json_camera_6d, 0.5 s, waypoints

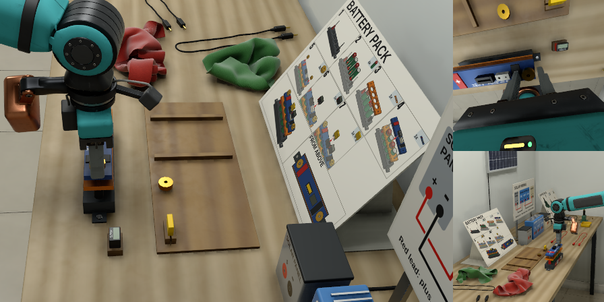R -206 16 884, -11 75 65, 23 66 -72, 36. Camera 719, 11 -75 -65
{"arm": {"position": [-0.206, 0.016, 0.884], "rotation": [0.967, -0.071, 0.245, 0.230, 0.657, -0.718], "gripper": 0.036}}

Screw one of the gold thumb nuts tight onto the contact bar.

{"arm": {"position": [-0.207, 0.019, 0.886], "rotation": [0.246, -0.616, 0.748, 0.963, 0.245, -0.115], "gripper": 0.036}}
